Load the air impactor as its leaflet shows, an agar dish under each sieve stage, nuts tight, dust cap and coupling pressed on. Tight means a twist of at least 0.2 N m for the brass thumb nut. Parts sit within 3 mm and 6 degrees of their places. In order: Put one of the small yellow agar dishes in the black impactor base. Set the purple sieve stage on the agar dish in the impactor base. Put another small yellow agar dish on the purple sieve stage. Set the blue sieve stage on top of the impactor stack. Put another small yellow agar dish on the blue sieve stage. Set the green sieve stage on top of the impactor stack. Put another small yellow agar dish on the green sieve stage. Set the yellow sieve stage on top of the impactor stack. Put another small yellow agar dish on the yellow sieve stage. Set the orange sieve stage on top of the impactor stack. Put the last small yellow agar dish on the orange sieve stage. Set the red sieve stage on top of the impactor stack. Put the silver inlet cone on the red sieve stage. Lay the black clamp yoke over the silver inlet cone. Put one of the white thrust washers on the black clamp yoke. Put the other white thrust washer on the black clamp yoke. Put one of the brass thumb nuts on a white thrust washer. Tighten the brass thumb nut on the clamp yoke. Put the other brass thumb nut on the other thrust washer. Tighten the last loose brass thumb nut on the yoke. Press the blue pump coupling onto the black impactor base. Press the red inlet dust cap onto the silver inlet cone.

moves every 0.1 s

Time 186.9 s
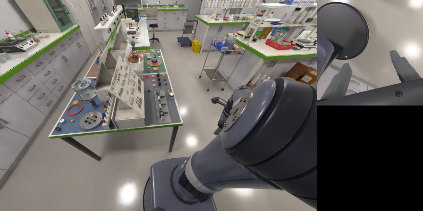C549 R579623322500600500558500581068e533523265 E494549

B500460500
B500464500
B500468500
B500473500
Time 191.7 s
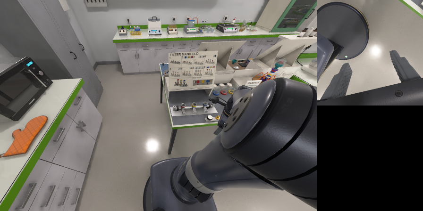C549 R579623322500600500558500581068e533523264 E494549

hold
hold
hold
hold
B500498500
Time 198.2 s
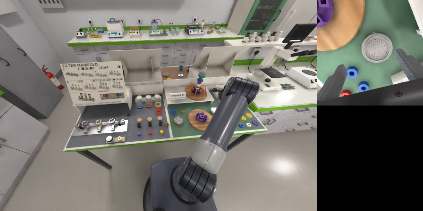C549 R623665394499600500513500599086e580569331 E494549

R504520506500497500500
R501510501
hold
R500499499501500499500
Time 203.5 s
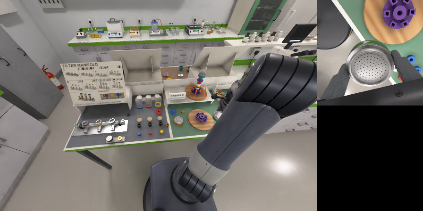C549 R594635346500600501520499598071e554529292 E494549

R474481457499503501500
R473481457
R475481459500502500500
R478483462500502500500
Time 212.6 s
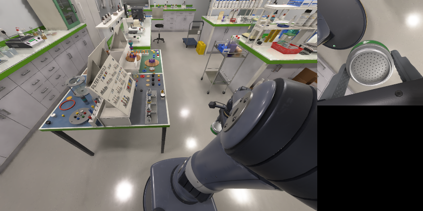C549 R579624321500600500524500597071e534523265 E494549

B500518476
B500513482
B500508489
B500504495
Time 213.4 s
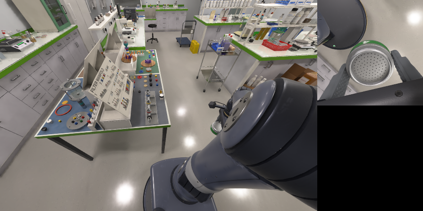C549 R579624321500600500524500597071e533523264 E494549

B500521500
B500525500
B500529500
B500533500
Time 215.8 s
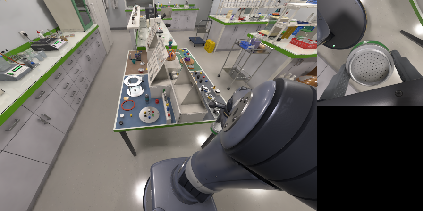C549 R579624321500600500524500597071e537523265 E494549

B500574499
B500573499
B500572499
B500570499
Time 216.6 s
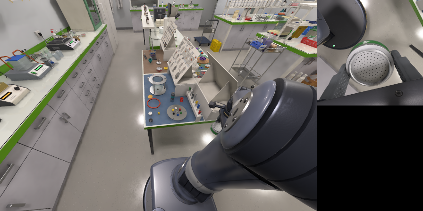C549 R579624321500600500524500597071e536523265 E494549

B500558499
B500554500
B500551500
B500548499
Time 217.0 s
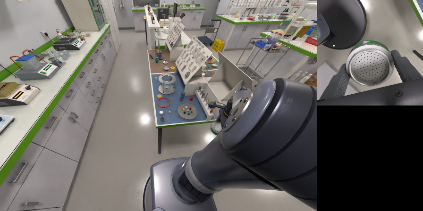C549 R579624321500600500524500597071e536523265 E494549

B500544499
B500540500
B500535500
B500532499
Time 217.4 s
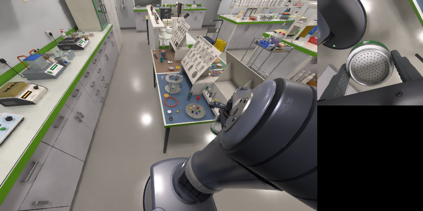C549 R579624321500600500524500597071e535523265 E494549

B500527499
B500522500
B500518500
B500514500
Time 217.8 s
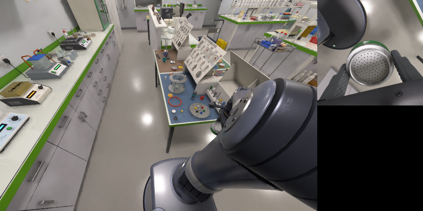C549 R579624321500600500524500597071e534523265 E494549

B500509500
B500504500
B501503498
B501505493
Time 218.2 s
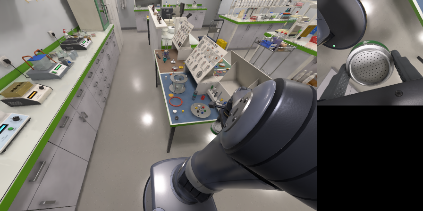C549 R579624321500600500524500597071e533523265 E494549

B500510486
B500516478
B501521472
B502526466
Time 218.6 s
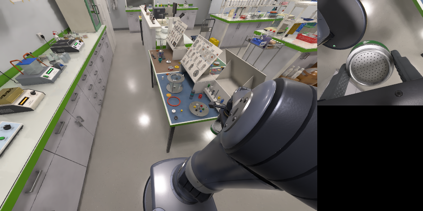C549 R579624321500600500524500597071e534523265 E494549

B502530460
B502535453
B503539448
B503542442
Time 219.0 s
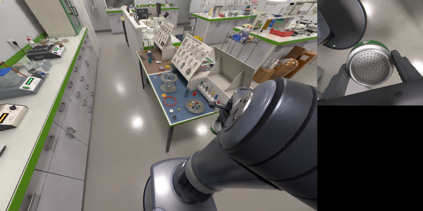C549 R579624321500600500524500597071e535523265 E494549

B504546437
B504550432
B505552430
B505555426
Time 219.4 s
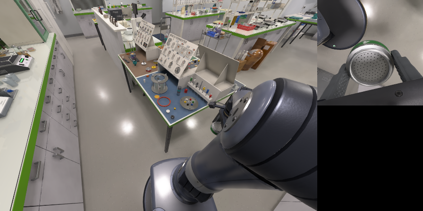C549 R579624321500600500524500597071e533523265 E494549

B505558422
B506559420
B506560418
B506561417
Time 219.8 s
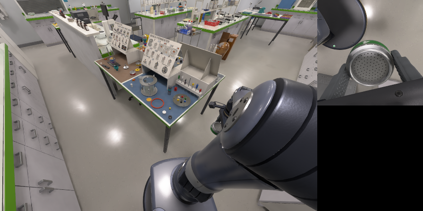C549 R579624321500600500524500597071e536523265 E494549

B506563415
B507563415
B507562415
B506562416
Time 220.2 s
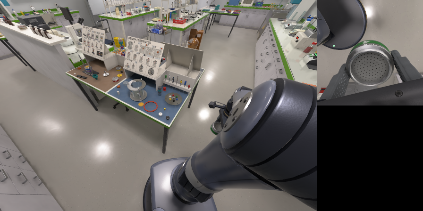C549 R579624321500600500524500597071e536523265 E494549

B506561418
B506559420
B505557423
B505555426
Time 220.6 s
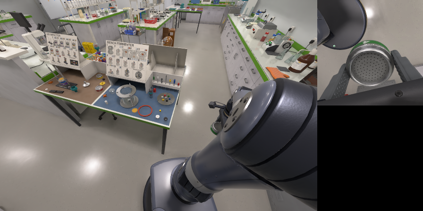C549 R579624321500600500524500597071e536523265 E494549

B505553428
B504549433
B504546438
B503543443
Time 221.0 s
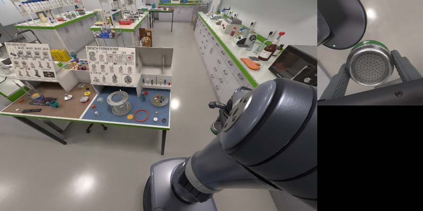C549 R579624321500600500524500597071e535523265 E494549

B503538449
B502533454
B502529460
B501525466
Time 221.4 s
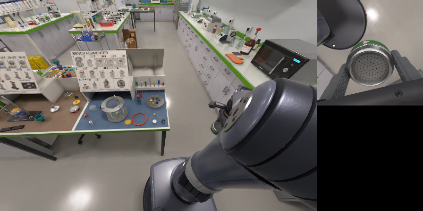C549 R579624321500600500524500597071e534523265 E494549

B501520473
B501515480
B501510486
B500506492
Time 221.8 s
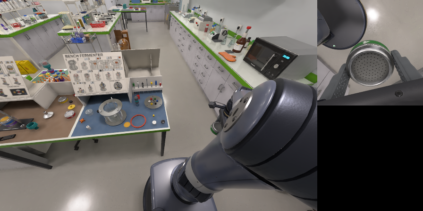C549 R579624321500600500524500597071e534523264 E494549

hold
hold
hold
hold
hold
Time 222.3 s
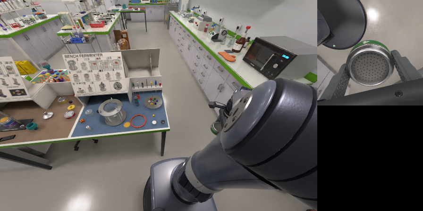C549 R579624321500600500524500597071e533523264 E494549

B500501500
B501505500
B501511500
B502517500
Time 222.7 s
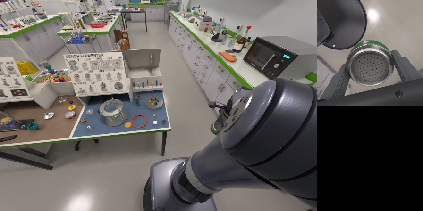C549 R579624321500600500524500597071e534523264 E494549

B502522500
B503527500
B504532500
B504537500
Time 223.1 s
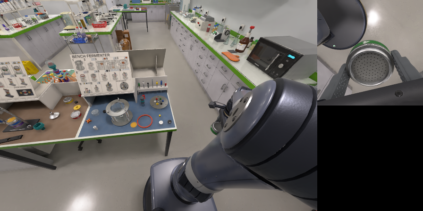C549 R579624321500600500524500597071e535523264 E494549

B505542500
B505545500
B506549500
B506554500
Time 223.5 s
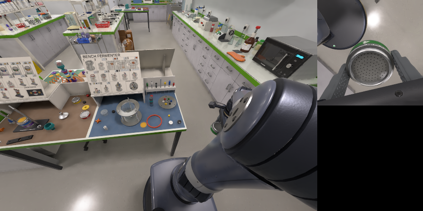C549 R579624321500600500524500597071e536523264 E494549

B506558500
B507560500
B507564500
B507567500
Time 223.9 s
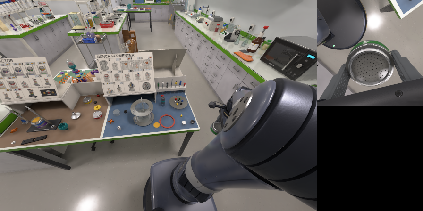C549 R579624321500600500524500597071e537523264 E494549

B508568501
B508570501
B508572500
B508573500
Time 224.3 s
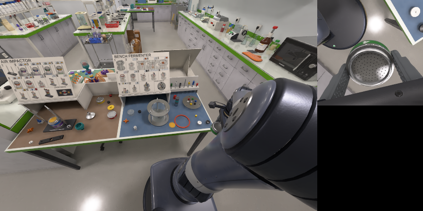C549 R579624321500600500524500597071e537523264 E494549

B508573500
B509574500
B509573500
B508574500
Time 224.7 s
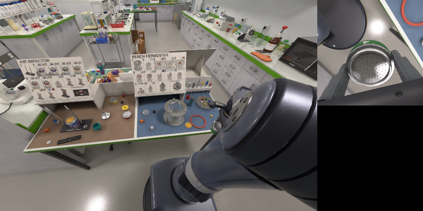C549 R579624321500600500524500597071e537523264 E494549

B508571500
B508570500
B508570500
B507568500
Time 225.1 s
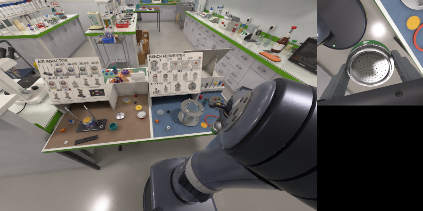C549 R579624321500600500524500597071e537523264 E494549

B507564500
B507561500
B507558500
B506555501
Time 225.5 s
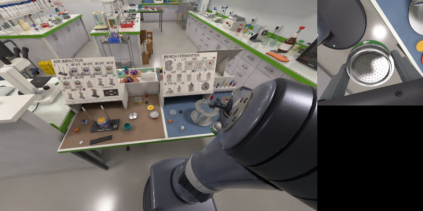C549 R579624321500600500524500597071e536523264 E494549

B506552501
B505547500
B505542500
B504537500
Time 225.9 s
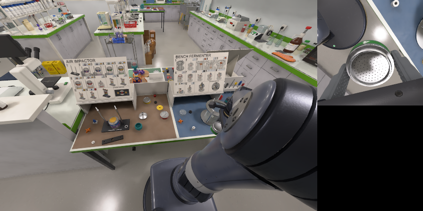C549 R579624321500600500524500597071e535523264 E494549

B504533500
B503528500
B502523500
B502517500
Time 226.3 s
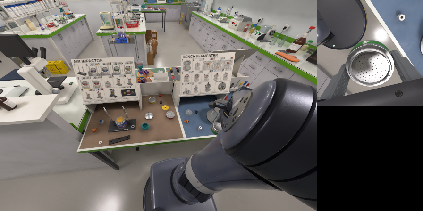C549 R579624321500600500524500597071e534523264 E494549

B502512500
B501506500
hold
hold
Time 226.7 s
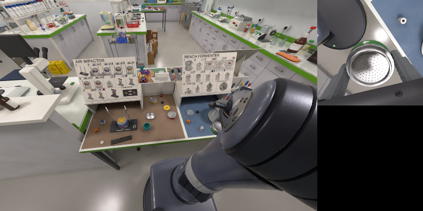C549 R579624321500600500524500597071e533523264 E494549

hold
hold
R487498504500501500500
R473496508
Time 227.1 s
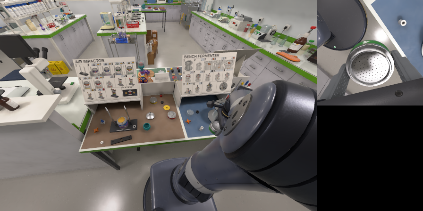C549 R577624322500600500525500597071e532523264 E494549

R461494510500502500500
R454492511500503500500
R450493512500503501500
R448493514501503501500
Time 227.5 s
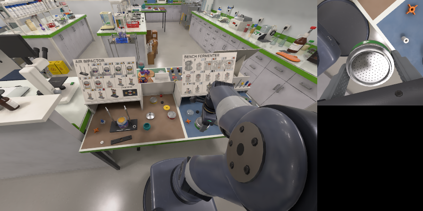C549 R555621327501600500529500596071e531523257 E494549

R448494515501503501500
R448495514500503501500
R447495514500503501500
R448495514500503501500
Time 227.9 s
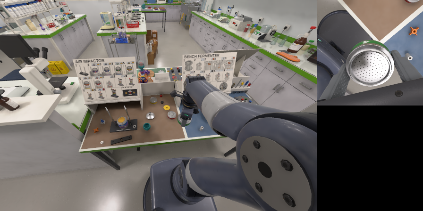C549 R532619333501600500533500594071e535523257 E494549

R448495514500503501500
R447496514500503501500
R446496514500503501500
R448495513500503501500
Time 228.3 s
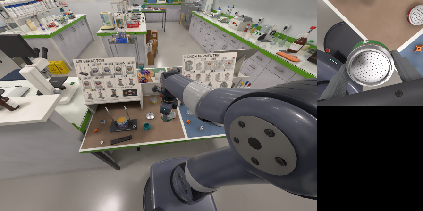C549 R510617339501600500537500593071e535523266 E494549

R448494514500503501500
R448493515500503501500
R448492515500502501500
R449492514500502501500
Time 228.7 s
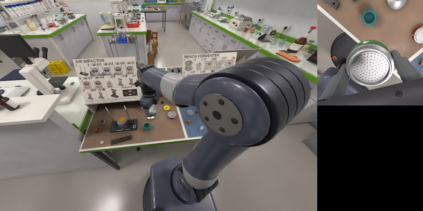C549 R487615345501600500541500591071e529524278 E494549

R449493513500503501500
R449494513500503501500
R449495513501503501500
R450495513501503501500
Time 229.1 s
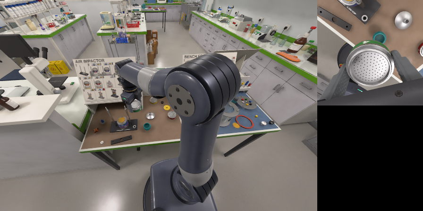C549 R465612351501600500545500589071e518527288 E494549

R449494514500503501500
R448495514500503501500
R449500514500503500500
R452507513500503500500
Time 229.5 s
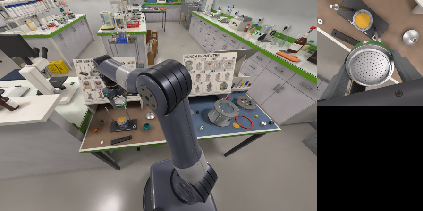C549 R442612357501600500549500587071e503535298 E494549

R461524511500504501500
R472539508500504501500
R486548505501504501500
R496550502501503501500
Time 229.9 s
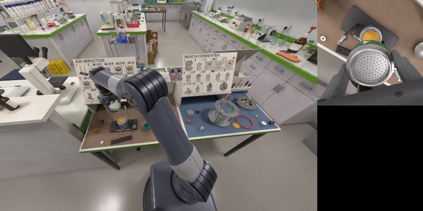C549 R432630360500600500554500584071e492544306 E494549

R501552500500503501500
R501550499500503500500
R501544500500502500500
R501537500
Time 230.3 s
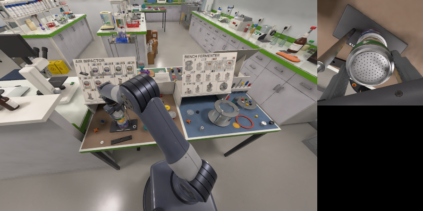C549 R431651361500600500557500582071e487550310 E494549

R502528500
R502521499
R502510499
R502502499
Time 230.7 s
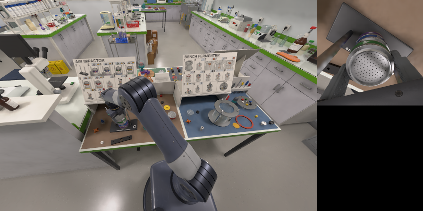C549 R432659361500600500557500582071e484554313 E494549

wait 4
R501498499
hold
R501498499
R501498499
hold
hold
